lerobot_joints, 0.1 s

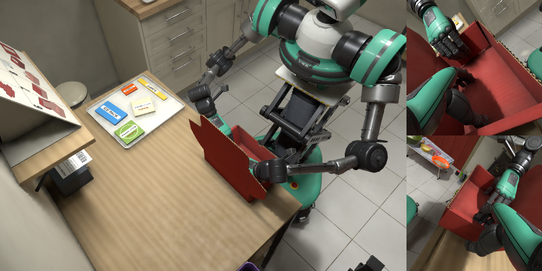R joints 38 26 -28 102 69 -88 -44, 467 -69 860, -1 5 -100, 10 99 4, 37, tips 15 21 125, 20 73 126, 4 73 126, -13 73 121, -27 75 109. L joints 48 28 -37 88 76 -85 -57, 505 83 836, 2 -1 -100, 3 100 -1, 83, tips 15 3 124, 21 -95 126, 4 -97 125, -12 -96 121, -28 -97 106. Torso joints 233. Base. Camera 965 362 1785, -41 -44 -80, -71 70 -3
{"right_j1.pos": 38.4, "right_j2.pos": 26.3, "right_j3.pos": -28.1, "right_j4.pos": 101.6, "right_j5.pos": 69.4, "right_j6.pos": -87.9, "right_j7.pos": -44.0, "right_grip.pos": 39, "right_thumb_x.pos": 14.7, "right_thumb_y.pos": 20.6, "right_thumb_z.pos": 124.6, "right_index_x.pos": 20.5, "right_index_y.pos": 72.8, "right_index_z.pos": 125.6, "right_middle_x.pos": 3.7, "right_middle_y.pos": 73.2, "right_middle_z.pos": 125.7, "right_ring_x.pos": -12.7, "right_ring_y.pos": 73.4, "right_ring_z.pos": 121.5, "right_little_x.pos": -27.2, "right_little_y.pos": 75.1, "right_little_z.pos": 109.4, "left_j1.pos": 47.6, "left_j2.pos": 27.9, "left_j3.pos": -36.6, "left_j4.pos": 87.7, "left_j5.pos": 75.8, "left_j6.pos": -84.9, "left_j7.pos": -57.1, "left_grip.pos": 87, "left_thumb_x.pos": 14.9, "left_thumb_y.pos": 2.5, "left_thumb_z.pos": 124.1, "left_index_x.pos": 20.7, "left_index_y.pos": -95.2, "left_index_z.pos": 125.6, "left_middle_x.pos": 3.9, "left_middle_y.pos": -96.6, "left_middle_z.pos": 124.9, "left_ring_x.pos": -12.2, "left_ring_y.pos": -95.8, "left_ring_z.pos": 121.1, "left_little_x.pos": -27.5, "left_little_y.pos": -97.2, "left_little_z.pos": 106.0, "t1.pos": 233.1, "forward.pos": 0.0, "left.pos": 0.0, "turn_left.pos": 0.0}

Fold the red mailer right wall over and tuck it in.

{"right_j1.pos": 38.0, "right_j2.pos": 26.4, "right_j3.pos": -27.8, "right_j4.pos": 101.3, "right_j5.pos": 69.6, "right_j6.pos": -87.4, "right_j7.pos": -44.8, "right_grip.pos": 38, "right_thumb_x.pos": 14.5, "right_thumb_y.pos": 20.5, "right_thumb_z.pos": 124.6, "right_index_x.pos": 20.3, "right_index_y.pos": 71.5, "right_index_z.pos": 125.5, "right_middle_x.pos": 4.5, "right_middle_y.pos": 70.7, "right_middle_z.pos": 124.8, "right_ring_x.pos": -12.6, "right_ring_y.pos": 73.4, "right_ring_z.pos": 121.5, "right_little_x.pos": -27.2, "right_little_y.pos": 75.6, "right_little_z.pos": 109.4, "left_j1.pos": 47.1, "left_j2.pos": 27.7, "left_j3.pos": -36.8, "left_j4.pos": 86.6, "left_j5.pos": 75.7, "left_j6.pos": -84.5, "left_j7.pos": -58.0, "left_grip.pos": 85, "left_thumb_x.pos": 15.0, "left_thumb_y.pos": 1.4, "left_thumb_z.pos": 124.3, "left_index_x.pos": 20.5, "left_index_y.pos": -94.4, "left_index_z.pos": 125.6, "left_middle_x.pos": 4.0, "left_middle_y.pos": -95.4, "left_middle_z.pos": 125.8, "left_ring_x.pos": -12.1, "left_ring_y.pos": -96.0, "left_ring_z.pos": 121.1, "left_little_x.pos": -27.5, "left_little_y.pos": -97.4, "left_little_z.pos": 106.0, "t1.pos": 232.5, "forward.pos": 0.0, "left.pos": 0.0, "turn_left.pos": 0.0}
